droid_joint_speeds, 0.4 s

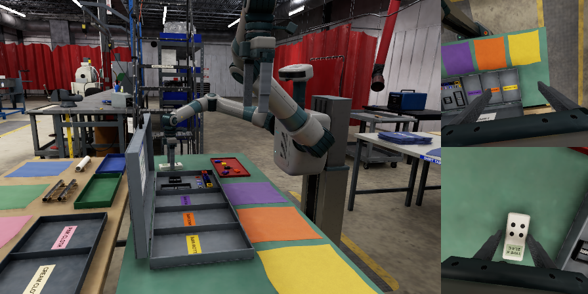R joints 108 44 -117 90 -77 75 -147, 677 -307 28, 0 0 -100, -16 99 0, 70. L joints 132 -2 74 72 53 114 96, 471 567 460, 0 0 -100, 0 100 0, 128. Torso joints 585. Base. Camera 712 1319 537, -19 -95 -24, -98 19 2

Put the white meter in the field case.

[0.03, -0.03, -0.04, -0.01, 0.03, -0.03, 0.01, 0.55, 0.00, 0.00, 0.00, -0.01, 0.00, 0.00, 0.00, 0.00, -0.002, 0.000, 0.000, 0.000]
